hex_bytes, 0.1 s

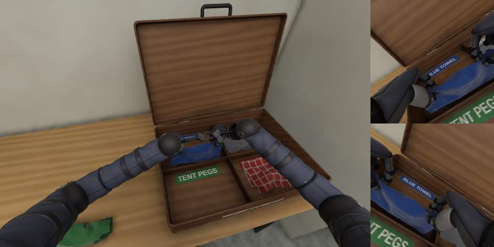R 137 566 432, -14 99 -5, -29 1 96, 1, tips 16 40 123, 23 56 125, 6 57 124, -10 42 57, -22 41 53. L -23 565 392, 16 99 2, 19 -1 -98, 2, tips 15 -40 123, 23 -57 125, 7 -58 125, -10 -42 56, -22 -41 51. Base. Head 0 45. Camera 687, 0 71 71, 100 0 0

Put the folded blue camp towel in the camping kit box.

7EC83485F818807807FEF8008008008008008008008008008008008008008008007EB7CC85D7E68027FCFFF800800800800800800800800800800800800800800800800800800800800
